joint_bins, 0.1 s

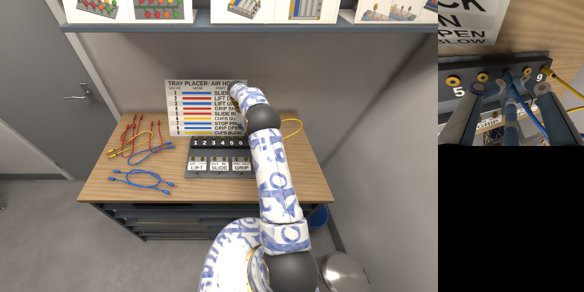R joints -7 59 1 54 -20 75 132, 651 -4 84, -9 -33 -94, -45 -83 34, 4, tips 0 -8 145, 10 6 148, -9 6 148. Torso joints 594. Base. Head 0 50. Camera 16 151 734, 64 0 -77, 0 -100 0

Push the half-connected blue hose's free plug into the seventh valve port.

128 128 128 127 128 129 128 0 128 126 129 128 127 128 128 128 128 128 128 128 128 128 128
